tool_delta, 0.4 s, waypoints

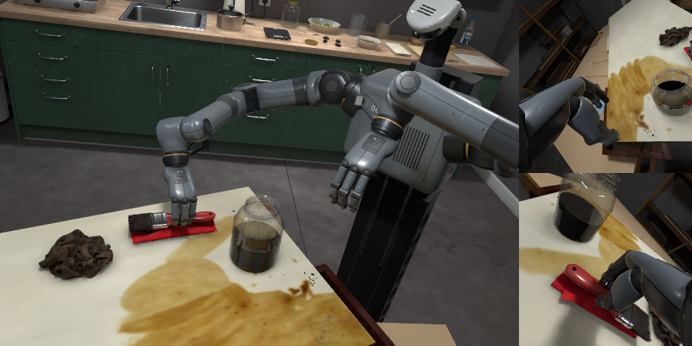R -94 729 902, 0 100 0, 35 0 -94, 17, tips 17 25 124, 24 58 125, 6 60 125, -14 64 120. L 257 496 751, 0 100 1, 62 -1 79, 58, tips 17 -10 124, 27 -84 125, 6 -84 125, -16 -84 121. Camera 1684, 7 53 84, 99 -14 0

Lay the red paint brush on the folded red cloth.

R501500517500500500485t502510498i499494498m500496498r500500500 L500500500500500500499t500500500i500500500m500500500r500501500
